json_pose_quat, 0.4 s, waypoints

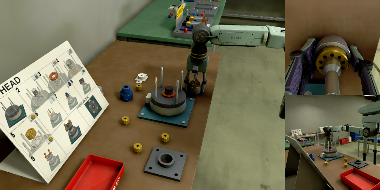R 565 -318 18, 0 0 -100, -100 -2 0, 54. Base. Camera 451 713 643, 28 -79 -55, -95 -32 -1
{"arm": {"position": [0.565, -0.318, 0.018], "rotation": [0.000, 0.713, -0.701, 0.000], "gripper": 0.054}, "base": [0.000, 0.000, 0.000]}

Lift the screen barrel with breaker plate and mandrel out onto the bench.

{"arm": {"rotation": [-0.002, 0.711, -0.703, -0.001], "gripper": 0.070}, "base": [0.000, 0.000, -0.001]}
